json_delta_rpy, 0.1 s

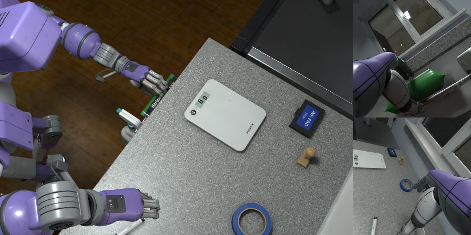R 386 -461 635, 0 0 -100, 100 0 0, 96, tips 15 -12 123, 21 106 124, 4 106 125, -13 107 122. L 538 -2 221, 59 -58 -56, -40 39 -83, 64, tips 15 -7 125, 21 -87 126, 4 -87 125, -12 -87 122. Camera 412 -662 1591, 12 38 -92, 98 -20 5

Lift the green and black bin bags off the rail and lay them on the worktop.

{"left": {"position": {"x": 3.4, "y": -2.3, "z": -3.1}}}
